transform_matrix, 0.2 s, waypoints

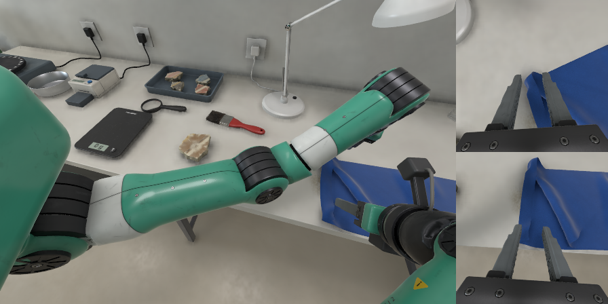R 499 186 192, 26 53 -81, 90 -44 0, 34. L 581 357 192, 34 36 -87, 74 -68 0, 34. Base. Head 80 50. Camera 213 76 558, 11 63 -77, 98 -17 0
right matrix: 0.352 0.898 0.262 0.499 0.727 -0.439 0.528 0.186 0.590 0.004 -0.808 0.192; gripper: 0.034
left matrix: 0.588 0.736 0.336 0.581 0.642 -0.677 0.360 0.357 0.492 0.004 -0.870 0.192; gripper: 0.034
base: 0.000 0.000 0.000
head: 1.396 0.874

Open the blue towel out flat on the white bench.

right matrix: 0.352 0.898 0.262 0.499 0.726 -0.439 0.528 0.186 0.590 0.004 -0.807 0.192
base: 0.002 -0.006 0.000
